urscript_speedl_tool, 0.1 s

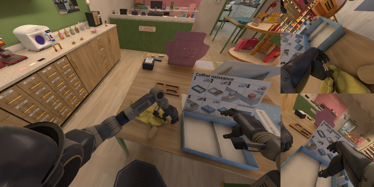R 383 406 180, 9 94 33, 25 -34 91, 86, tips 15 -3 124, 21 98 125, 4 97 125, -12 98 122, -28 98 106. L 191 592 291, 0 100 -1, -92 0 38, 30, tips 15 -24 124, 21 -70 125, 4 -70 125, -12 -70 122, -28 -72 109. Base. Head 14 48. Camera 620, 0 74 67, 100 0 0

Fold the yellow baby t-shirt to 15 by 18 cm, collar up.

speedl(in_tool([0.000, 0.000, 0.000, 0.00, 0.00, 0.00]), a=5) # right
rq_move(27) # right
set_thumb([0.000, 0.000, 0.000]) # right
set_index([0.000, 0.000, 0.000]) # right
set_middle([0.000, 0.000, 0.000]) # right
set_ring([0.000, 0.000, 0.000]) # right
set_little([0.000, 0.000, 0.000]) # right
speedl(in_tool([-0.003, 0.021, -0.129, -0.01, -0.07, -0.06]), a=5) # left
rq_move(174) # left
set_thumb([0.000, 0.000, 0.000]) # left
set_index([0.000, 0.000, 0.000]) # left
set_middle([0.000, 0.000, 0.000]) # left
set_ring([0.000, 0.000, 0.000]) # left
set_little([0.000, 0.000, 0.000]) # left
set_base([0.000, 0.000, 0.00])
set_head([0.00, 0.00])
